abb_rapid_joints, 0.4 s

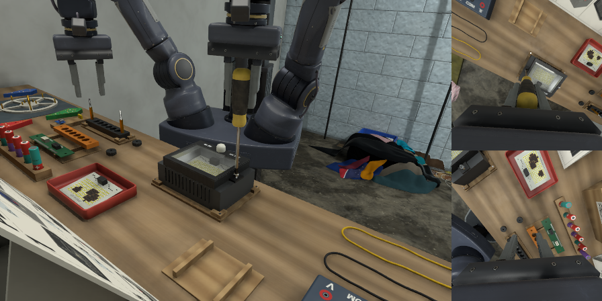R joints 26 16 44 96 -31 80 -22, 425 -227 971, 0 0 -100, 72 -69 0, 39. L joints -22 24 -4 77 -17 86 25, 482 150 1017, 0 0 -100, 8 -100 0, 29. Torso joints 405. Base. Camera 978 285 1163, -86 -27 -43, -32 94 5
T_ROB_R: MoveAbsJ [26.4,15.9,43.6,95.8,-30.6,80.5,-22.4], vmax, fine, tool0;
T_ROB_R: g_MoveTo 39.2;
T_ROB_L: MoveAbsJ [-21.9,24.2,-4.2,76.6,-17.4,85.8,24.8], vmax, fine, tool0;
T_ROB_L: g_MoveTo 29.3;
Set_torso [404.8];
Set_base [0.0,0.0,0.0];

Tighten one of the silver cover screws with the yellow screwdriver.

T_ROB_R: MoveAbsJ [26.4,15.9,43.6,95.7,-30.6,80.6,-22.3], vmax, fine, tool0;
T_ROB_L: MoveAbsJ [-15.5,23.8,4.8,77.7,-20.8,85.9,-25.0], vmax, fine, tool0;
T_ROB_L: g_MoveTo 0.1;
